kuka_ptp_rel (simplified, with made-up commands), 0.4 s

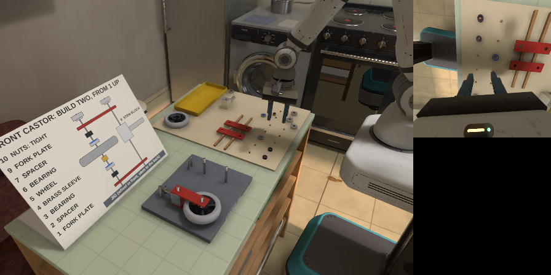R joints -18 19 132 1 29 -89, 419 120 890, 0 1 -100, 96 28 0, 40. Torso joints 480. Camera 87 975 1453, 48 -65 -59, -80 -59 -1

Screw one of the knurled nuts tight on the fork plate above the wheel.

PTP_REL {A1 13.32, A2 -0.40, A3 3.71, A4 0.11, A5 -3.70, A6 -30.73}
